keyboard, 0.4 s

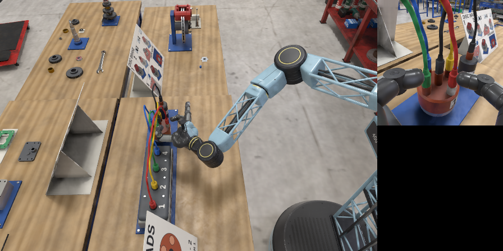R -129 909 781, -66 17 73, 75 0 67, 43, tips 0 -34 159, 30 125 157, 0 33 161, -30 122 159. Camera 1928, -3 77 64, 100 3 0

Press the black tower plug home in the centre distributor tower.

> a5 w5 z23 thumb 0 -6 10 middle 0 7 10
